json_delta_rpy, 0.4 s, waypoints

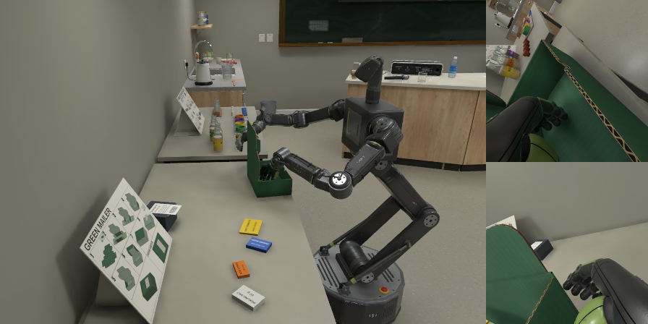R 585 -112 975, 0 88 -48, 100 0 0, 62, tips 14 7 124, 21 84 125, 4 84 125, -13 85 122, -27 87 109. L 511 15 816, 32 -3 -95, 4 100 -2, 90, tips 15 6 124, 21 -100 125, 4 -98 125, -13 -99 122, -27 -97 106. Base. Camera 819 1643 1610, -11 -92 -38, -99 12 -1

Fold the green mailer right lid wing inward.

{"right": {"position": {"x": 2.3, "y": 2.7, "z": 0.3}, "rotation": {"roll": 0.1, "pitch": 0.1, "yaw": -0.2}, "grip": 0.64, "thumb": {"thumb_x": 3.0, "thumb_y": 0.0, "thumb_z": 1.1}, "index": {"index_x": 0.0, "index_y": -2.5, "index_z": 0.0}, "middle": {"middle_x": 0.0, "middle_y": -2.5, "middle_z": 0.0}, "ring": {"ring_x": 0.0, "ring_y": -2.4, "ring_z": 0.0}, "little": {"little_x": 0.0, "little_y": -2.5, "little_z": 0.0}}, "left": {"position": {"x": -0.3, "y": 1.3, "z": -12.8}, "rotation": {"roll": -0.1, "pitch": 0.6, "yaw": 0.1}, "grip": 0.78, "thumb": {"thumb_x": 7.0, "thumb_y": -14.5, "thumb_z": 2.0}, "index": {"index_x": 1.0, "index_y": 9.5, "index_z": 1.0}, "middle": {"middle_x": 0.0, "middle_y": -0.2, "middle_z": 0.0}, "ring": {"ring_x": 0.0, "ring_y": -0.2, "ring_z": 0.0}, "little": {"little_x": -0.4, "little_y": -1.2, "little_z": -0.8}}}
